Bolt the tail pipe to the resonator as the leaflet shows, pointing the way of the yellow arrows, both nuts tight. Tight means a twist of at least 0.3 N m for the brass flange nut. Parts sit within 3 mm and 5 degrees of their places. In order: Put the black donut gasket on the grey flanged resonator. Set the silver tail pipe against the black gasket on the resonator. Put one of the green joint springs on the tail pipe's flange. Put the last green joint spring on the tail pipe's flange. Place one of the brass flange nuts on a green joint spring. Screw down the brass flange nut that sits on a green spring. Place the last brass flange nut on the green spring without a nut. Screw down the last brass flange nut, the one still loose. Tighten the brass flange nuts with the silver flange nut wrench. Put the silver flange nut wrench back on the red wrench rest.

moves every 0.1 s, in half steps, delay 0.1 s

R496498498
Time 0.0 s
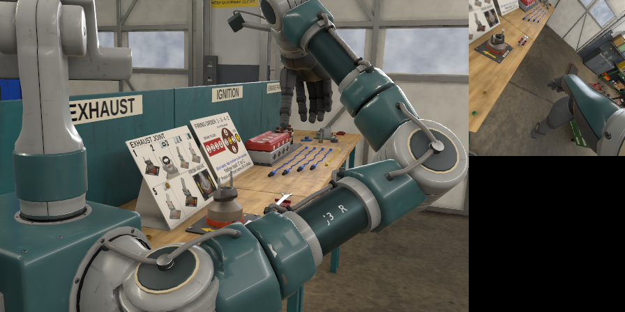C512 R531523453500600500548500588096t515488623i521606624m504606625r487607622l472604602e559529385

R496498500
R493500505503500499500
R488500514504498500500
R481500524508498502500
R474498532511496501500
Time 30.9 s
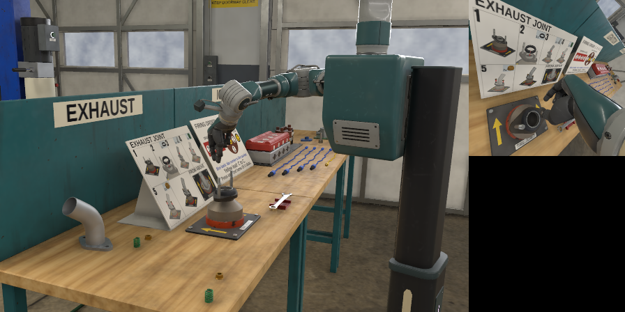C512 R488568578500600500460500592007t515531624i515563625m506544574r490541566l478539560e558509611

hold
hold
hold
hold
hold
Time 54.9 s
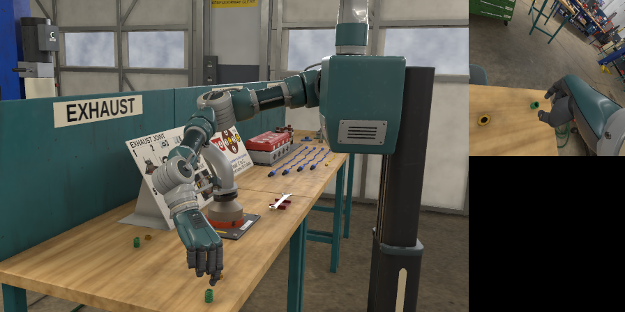C512 R488607460500600500563500422017t515525624i515569625m506543575r490540566l479539559e490529550

R511538506e512546507
R511546506e516556504
R505538503e516552499
R504522500
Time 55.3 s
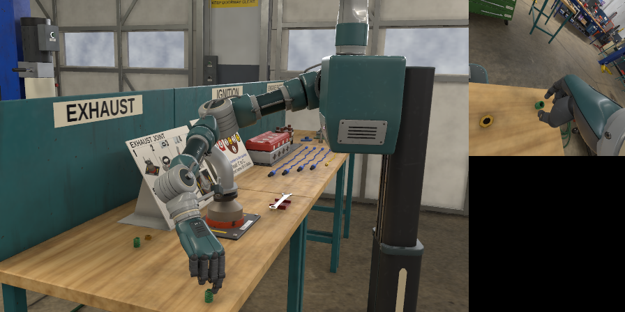C512 R490613461500600500563500422017t515525624i515569625m506543575r490540566l479539559e492536551

hold
hold
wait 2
R501500498t500502500i500498500
R500500496t500504500i500496500e505512496
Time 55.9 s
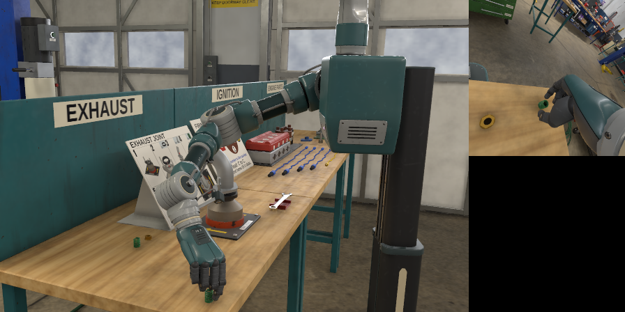C512 R490616461500600500563500422017t515525624i515569625m506543575r490540566l479539559e493540551

Re505512498
R503498499t500504500i500496500
Rt500503500i500496500
Rt500503500i500496500
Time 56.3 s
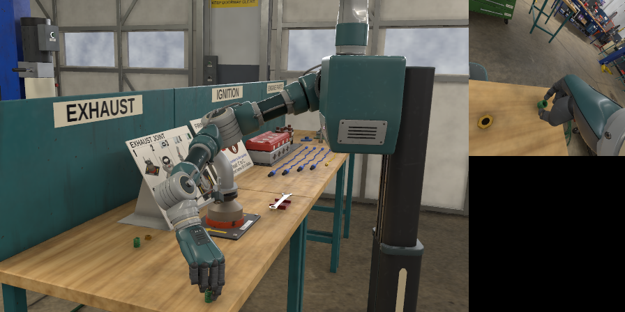C512 R490616460500600500563500422011t515528624i515566625m506543574r490540566l479539559e494541551

Rt500503500i500496500
Rt500503500i500495500
Rt500501500i500498500
Rt500504499i501495498m500500498r500500498l500501499
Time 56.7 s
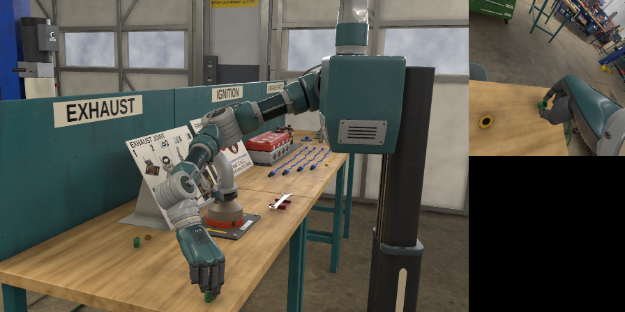C512 R490615460500600500563500422007t515531624i515562626m506543574r490540566l479539559e494541551

Rt500506498i501494497m500500497r500500497l500500497
Rt500508498i501492498
Rm500500497r500500497l501500497
Rm500500497r500500497
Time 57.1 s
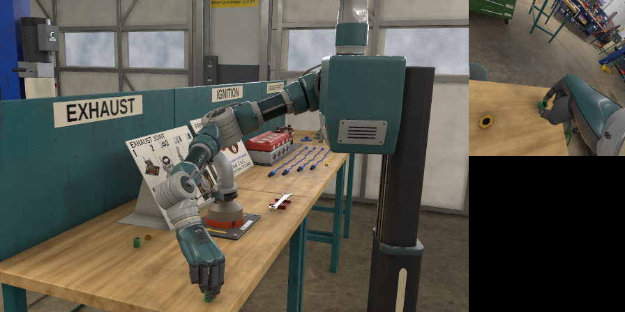C512 R490615460500600500563500422006t515531624i516561625m506543572r490540564l479539557e494541551

Rm500500497l501501498
Rm500500497r500500497l500501498
R502496501
R502478505t501508498m500500497r500501497l500501498e499500511
